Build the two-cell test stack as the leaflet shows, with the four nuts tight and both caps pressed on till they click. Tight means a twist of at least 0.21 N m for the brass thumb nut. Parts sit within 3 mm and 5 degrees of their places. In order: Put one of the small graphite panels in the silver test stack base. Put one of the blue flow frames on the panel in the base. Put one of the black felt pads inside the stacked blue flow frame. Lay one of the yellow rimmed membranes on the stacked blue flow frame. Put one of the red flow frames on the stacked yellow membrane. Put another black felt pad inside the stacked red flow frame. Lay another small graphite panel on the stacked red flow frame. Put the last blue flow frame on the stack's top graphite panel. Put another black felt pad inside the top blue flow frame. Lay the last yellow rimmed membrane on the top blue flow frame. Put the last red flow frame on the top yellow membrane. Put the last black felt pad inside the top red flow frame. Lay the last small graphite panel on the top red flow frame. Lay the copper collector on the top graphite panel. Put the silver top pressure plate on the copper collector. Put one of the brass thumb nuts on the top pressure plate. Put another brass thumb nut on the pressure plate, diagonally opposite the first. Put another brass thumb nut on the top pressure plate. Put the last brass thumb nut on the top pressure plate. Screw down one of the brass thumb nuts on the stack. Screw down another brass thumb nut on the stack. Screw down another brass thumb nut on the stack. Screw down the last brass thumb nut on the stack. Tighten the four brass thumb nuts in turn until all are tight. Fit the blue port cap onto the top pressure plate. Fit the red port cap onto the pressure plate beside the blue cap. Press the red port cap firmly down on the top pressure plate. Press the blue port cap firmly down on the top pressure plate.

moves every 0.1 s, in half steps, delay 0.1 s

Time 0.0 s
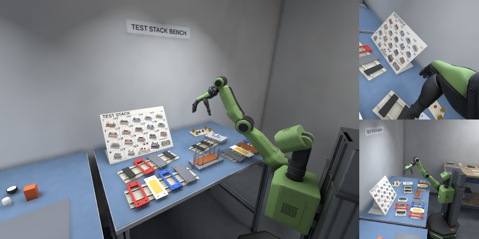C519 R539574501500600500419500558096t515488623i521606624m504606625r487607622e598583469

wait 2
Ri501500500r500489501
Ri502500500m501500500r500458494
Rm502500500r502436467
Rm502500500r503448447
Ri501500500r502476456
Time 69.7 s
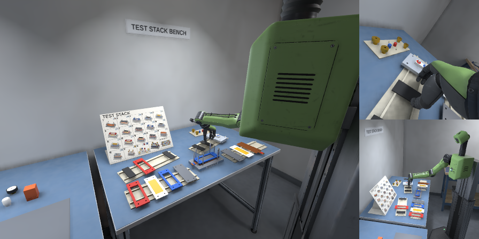C519 R555626509504600503572495569046t515516624i524577625m506578625r490540566e588565438

hold
R498504499498500500500
R496510499
R494516499499498502500
R494522499497498503500
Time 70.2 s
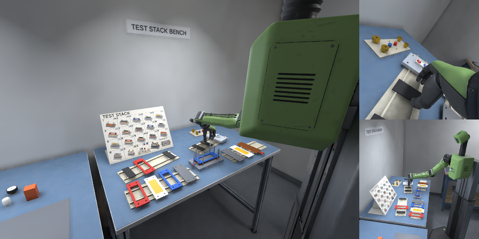C519 R555627509504600502572496569046t515516624i524577625m506578625r490540566e586565438

R496524499497500503500
R498520499
R500514498500500502500
R500510500500500502500
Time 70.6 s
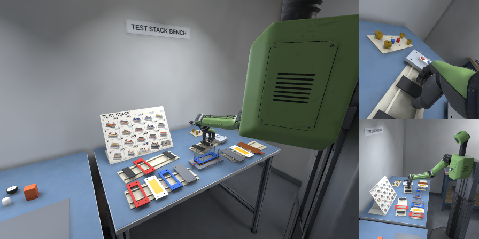C519 R554632509502600501572499570046t515516624i524577625m506578625r490540566e585566437

hold
hold
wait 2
Rt500504500i500496500m500496500
Rt500512500i500488500m500488500
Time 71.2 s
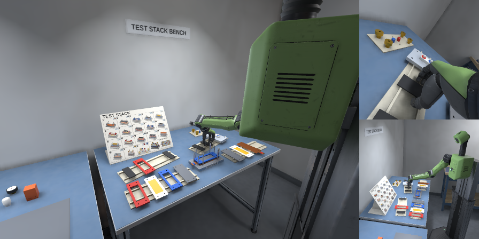C519 R554633509501600501572499570046t515516624i524577625m506578625r490540566e584566437

Ri500488500m500488500
Rt500503500i500499500m500499500r500500499
Rt500507498i499500499m500499498r500500498
Rt501512497i499498499m500498498r500500497
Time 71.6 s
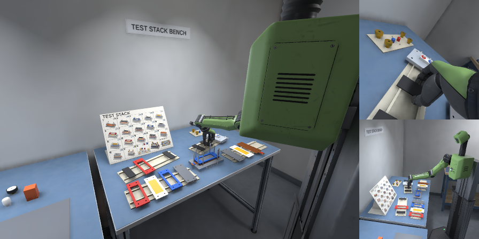C519 R554633509501600501572499570034t515522625i524571626m506571626r490540566e584566437

Ri499495499m500495498r500500497
Ri499493499m500493498r500500497
Rr500500497
R500494498r500500497
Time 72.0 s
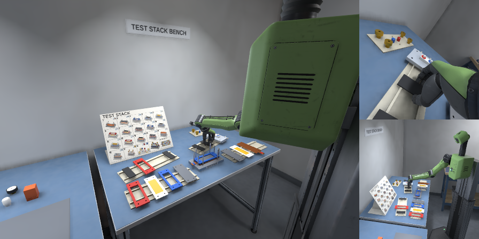C519 R554633509501600501572499570032t515524624i523571625m506571625r490540562e584566437

R500486498501500498500i500494499r500500497
R500472498
R497462497501496496500m500495499r500501497
R491458490500484492500
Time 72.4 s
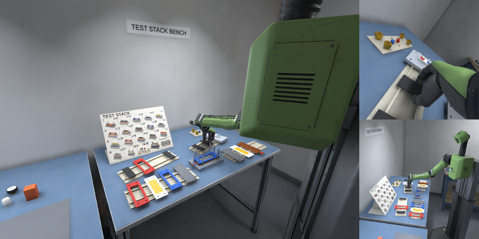C519 R554629508502600502571497570032t515523624i524570625m506570625r490540559e586565438

R487460478498468490500
R479462464498458490500r500501499
R472462453497452488500
R471462445495450489500
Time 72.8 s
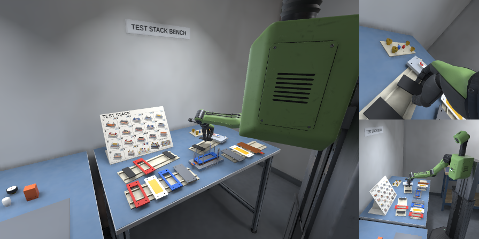C519 R550620503509600502551493586032t515523624i524570625m506571625r490542557e595565436

R469462439495448489500r500501499
R468464434495448489500
R469466429496450491500
R472470426496450493500
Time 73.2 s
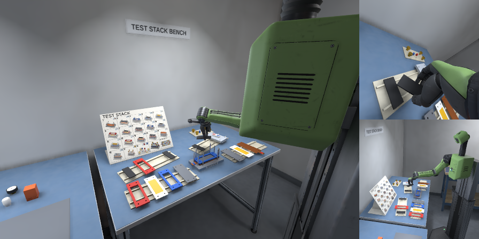C519 R545611489516599505514493599032t515523624i524570625m506571625r490543556e603564433

R475476422496448491500
R479484419494448491500
R480490414494450493500
R484494413494450493500
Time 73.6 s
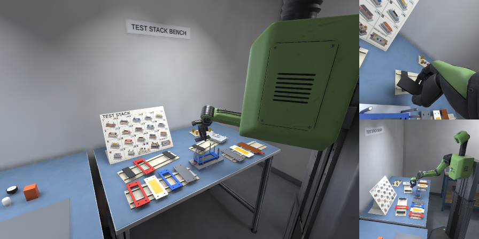C519 R540606473520597510475496597032t515523624i524570625m506571625r490543556e611565428

R488498414495454495500
R493500434495466497500
R494500456498478499500
R496502476498488499500
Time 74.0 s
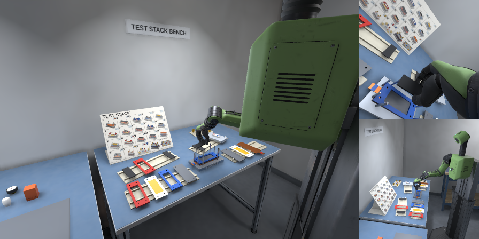C519 R538605457520597513448500585032t515523624i524570625m506571625r490543556e616566422

hold
hold
hold
hold
B500500491
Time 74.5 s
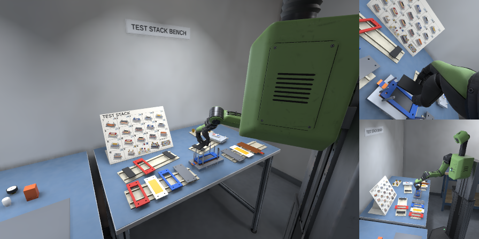C519 R538605455520597513445501583032t515523624i524570625m506571625r490543556e616566421

B500500479
B500500474
R502500501 B500500482
R500500500
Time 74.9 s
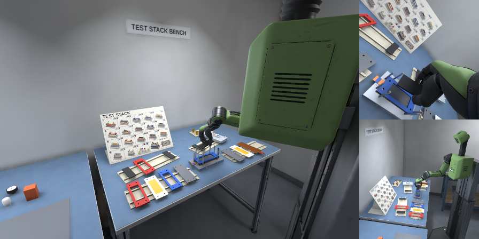C519 R545605457521597512449501586032t515523624i524570625m506571625r490543556e621566419

hold
hold
hold
hold
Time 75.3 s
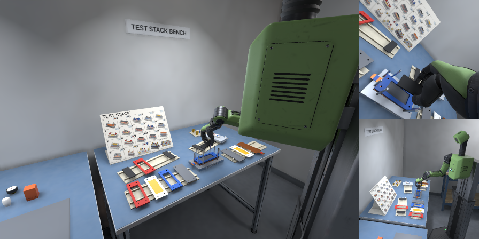C519 R545605457521597512450501586032t515523624i524570625m506571625r490543556e621566419

R502514500498500500500
R502530500497500503500
R502546500495500503500
R504558501493500504500
